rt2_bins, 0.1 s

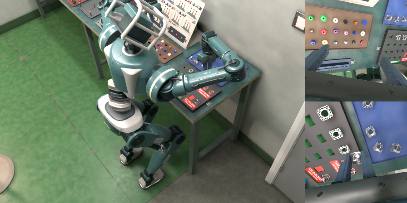R 391 -153 84, -8 -12 -99, 99 -12 -7, 20. L 360 243 197, -1 -33 -94, -10 -94 33, 110. Base. Camera -522 -972 1343, 34 52 -78, 79 -61 -7

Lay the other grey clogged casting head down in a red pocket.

0 112 123 128 137 138 162 219 128 128 128 128 128 128 0 128 128 128
